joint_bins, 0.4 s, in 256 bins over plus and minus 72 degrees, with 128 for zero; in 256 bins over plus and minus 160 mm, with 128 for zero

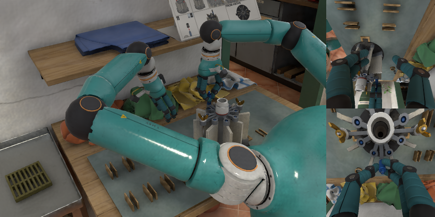R joints 129 46 -72 92 108 -99 -13, 479 -21 208, 0 0 -100, 0 100 0, 1, tips 0 -10 145, 12 10 146, -12 6 146. L joints 133 79 -88 105 -57 78 52, 490 161 207, 0 -30 -95, 100 -1 1, 53, tips 0 36 145, 12 -35 147, -12 -35 147. Torso joints 381. Base. Camera -257 574 753, 74 -41 -53, -51 -86 -6

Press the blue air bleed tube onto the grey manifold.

128 128 128 128 128 128 128 36 128 120 128 128 137 128 128 138 128 128 128 128 128 128 128 128 108 128 128 128 128 128 128 128 128 128 128 128 128 128
